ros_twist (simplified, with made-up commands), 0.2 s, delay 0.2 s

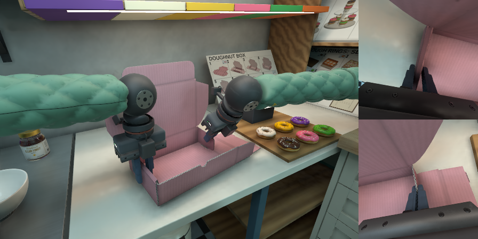R 662 -189 45, 55 4 -83, 6 -100 -1, 2. L 619 57 38, 0 3 -100, 4 -100 -3, 18. Base. Camera 246 170 354, 78 -47 -40, -53 -85 -4

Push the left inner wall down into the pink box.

right_twist: {linear: {x: 0.000, y: 0.000, z: 0.000}, angular: {x: 0.00, y: 0.00, z: 0.00}}
right_gripper: {position: 0.000}
left_twist: {linear: {x: 0.002, y: 0.015, z: 0.031}, angular: {x: 0.39, y: -0.01, z: -0.30}}
left_gripper: {position: 0.050}
cmd_vel: {linear: {x: 0.000, y: 0.000}, angular: {z: 0.00}}
